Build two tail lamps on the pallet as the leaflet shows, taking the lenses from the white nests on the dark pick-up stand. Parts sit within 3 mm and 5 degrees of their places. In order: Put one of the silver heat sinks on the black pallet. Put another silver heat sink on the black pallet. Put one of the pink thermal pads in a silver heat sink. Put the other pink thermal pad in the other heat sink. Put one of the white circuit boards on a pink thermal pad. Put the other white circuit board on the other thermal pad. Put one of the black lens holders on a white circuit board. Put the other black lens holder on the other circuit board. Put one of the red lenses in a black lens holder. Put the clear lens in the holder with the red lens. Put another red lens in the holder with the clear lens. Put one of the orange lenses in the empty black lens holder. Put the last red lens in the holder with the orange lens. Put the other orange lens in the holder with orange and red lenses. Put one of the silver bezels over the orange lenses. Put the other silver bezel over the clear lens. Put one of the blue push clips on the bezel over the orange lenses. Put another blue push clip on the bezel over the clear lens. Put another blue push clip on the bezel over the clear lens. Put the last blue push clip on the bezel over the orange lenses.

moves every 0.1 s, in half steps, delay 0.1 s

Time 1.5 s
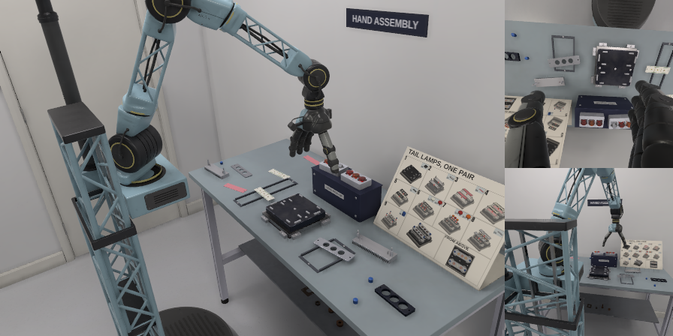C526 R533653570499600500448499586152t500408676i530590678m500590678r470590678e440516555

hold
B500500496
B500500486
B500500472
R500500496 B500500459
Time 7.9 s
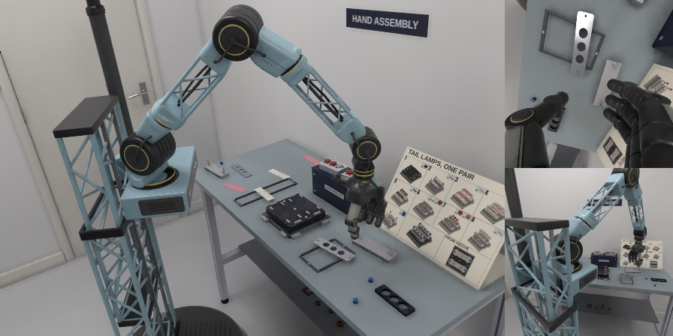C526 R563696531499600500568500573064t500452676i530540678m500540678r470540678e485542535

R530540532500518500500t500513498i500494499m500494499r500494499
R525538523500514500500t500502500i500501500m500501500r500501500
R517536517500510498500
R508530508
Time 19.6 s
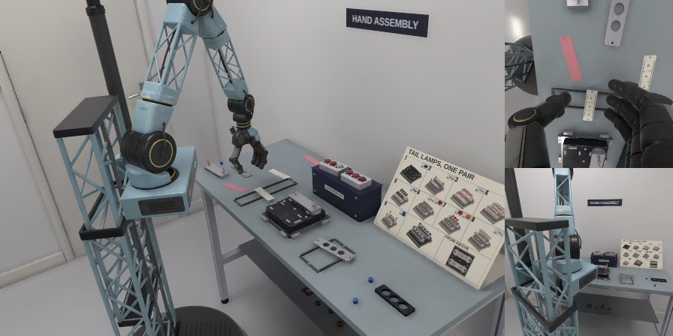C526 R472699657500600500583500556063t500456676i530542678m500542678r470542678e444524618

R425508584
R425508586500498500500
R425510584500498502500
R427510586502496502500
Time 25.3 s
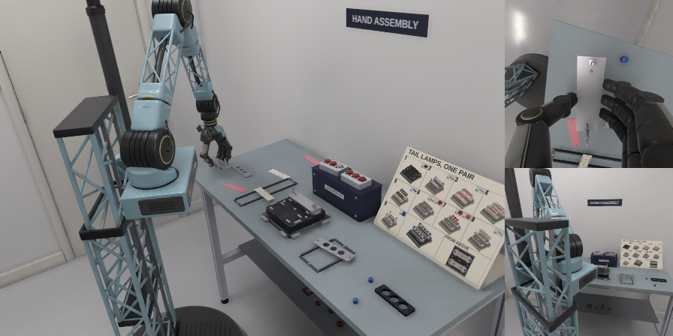C526 R434708698500600500571500570038t500469675i530531678m500530678r470530678e424535645

R531490448500462500500
R531492448498462500500
R531496448498462500500
R533496450500462500500
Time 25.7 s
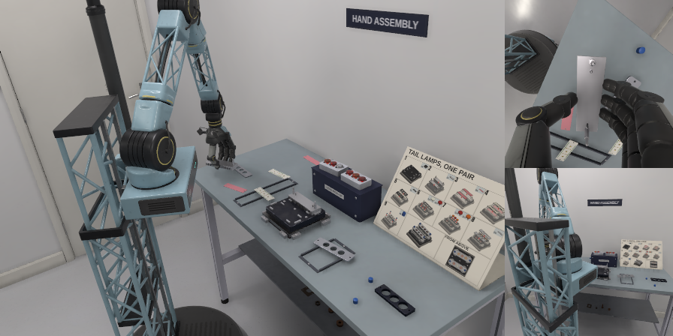C526 R441706687500600500549500587038t500469675i530531678m500530678r470530678e432531638

R533496448500462500500
R533496448498462500500
R531496450498462500500
R531496448498462500500
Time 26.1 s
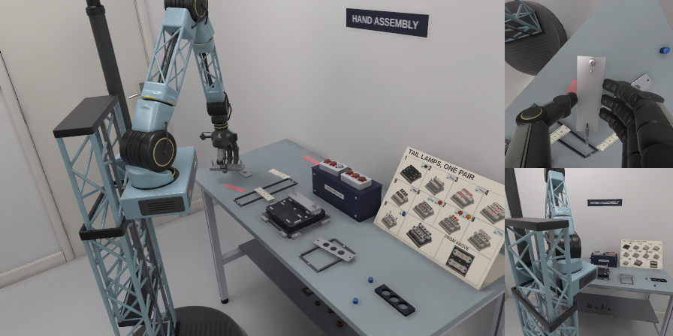C526 R448705676500600500522500598038t500469675i530531678m500530678r470530678e440529631

R533496448500462500500
R533496448500464500500
R533496450500464500500
R531498448498462500500
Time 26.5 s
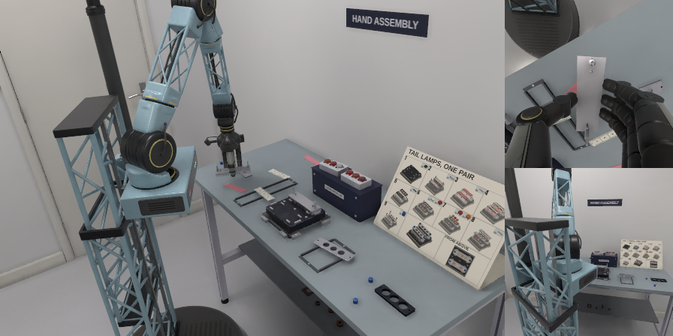C526 R455705665500600500493500600038t500469675i530531678m500530678r470530678e447527622

R531498448498462500500
R531496448500462500500
R533496448500462500500
R533496448500462500500
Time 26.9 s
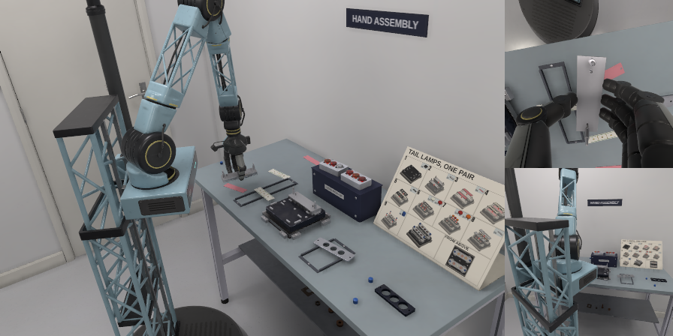C526 R462704654500600500465500594038t500469675i530531678m500530678r470530678e454526613

R531496448500462500500
R533496448500462498500
R531496448498462498500
R531496448498464500500
